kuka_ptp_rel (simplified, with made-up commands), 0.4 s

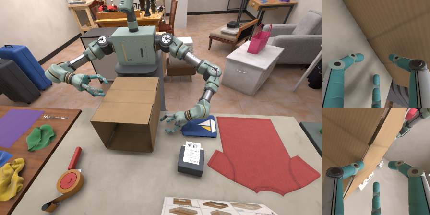R joints 63 53 -47 112 -77 70 121, 458 -102 1109, 4 92 -39, 2 39 92, 63, tips 0 -40 147, 34 20 146, -34 20 146. L joints 50 57 -68 84 -69 75 -112, 466 222 839, -4 -85 -53, -2 -53 85, 64, tips 0 40 147, 34 -20 147, -34 -19 147. Torso joints 352. Base. Camera 1032 293 1561, -70 -11 -71, -9 99 -7

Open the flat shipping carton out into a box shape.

R: PTP_REL {A1 -5.19, A2 3.08, A3 3.05, A4 -1.36, A5 5.20, A6 0.04, A7 -7.28}
R: GRIP(67.3)
L: GRIP(64.1)
